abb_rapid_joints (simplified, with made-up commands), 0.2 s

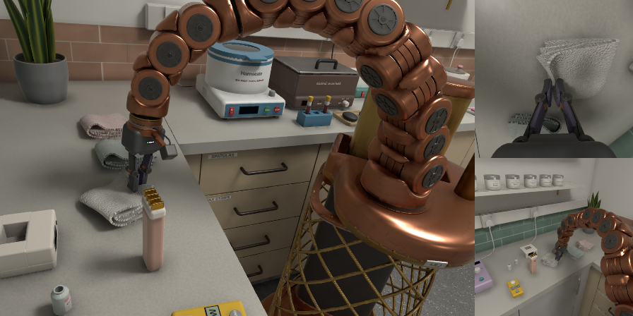R joints 41 14 18 17 -25 19 -123, 358 -528 34, 13 -6 -99, 91 -39 14, 7. Torso joints 584. Camera 862 -147 472, -83 -27 -49, -38 92 13
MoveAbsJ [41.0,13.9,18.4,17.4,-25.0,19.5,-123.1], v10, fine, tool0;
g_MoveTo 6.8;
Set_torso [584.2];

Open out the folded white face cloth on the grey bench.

MoveAbsJ [40.4,13.9,18.4,17.0,-24.6,20.1,-123.4], v40, fine, tool0;
g_MoveTo 4.4;
